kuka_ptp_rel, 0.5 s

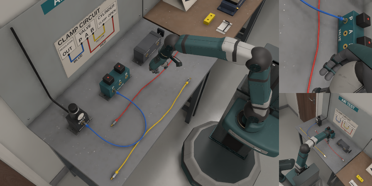R joints 79 12 95 53 -43, 141 -498 126, -43 7 -90, 68 -63 -38, 27, tips 15 25 124, 21 68 125, 4 68 125. Torso joints 482. Base. Camera 881 -72 1238, -42 -33 -85, -60 80 -1

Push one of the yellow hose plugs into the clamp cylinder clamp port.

PTP_REL {A1 5.28, A2 -11.74, A3 14.88, A4 -8.38, A5 10.77}
GRIP(27.8)
SET_base({forward 0.3, left 0.0, turn_left -0.01})
